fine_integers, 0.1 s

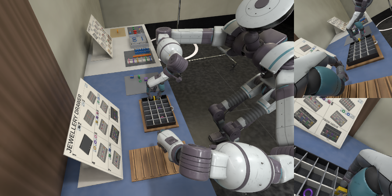R 740 -14 43, 7 -1 -100, 96 -29 7, 7, tips 21 39 153, 23 78 155, 9 55 86. L 815 373 92, 5 -20 -98, -25 95 -20, 0, tips 45 -96 117, 40 -136 150, 7 -50 80. Base. Camera 966 719 742, -17 -71 -68, -96 28 -5
74024,-1436,4300,24829,18468,812,713,2087,3892,15294,2334,7794,15507,885,5498,8574,81515,37302,9192,-3991,30758,-3161,0,4463,-9608,11663,4029,-13648,15000,728,-4966,8000,0,0,0

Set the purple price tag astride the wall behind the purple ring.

74019,-1880,5900,24590,18795,822,770,2101,3852,15297,2320,7761,15497,885,5398,9174,81535,37290,9187,-3991,30760,-3162,0,4464,-9603,11658,3979,-13559,15013,724,-4969,8055,1,3,-1
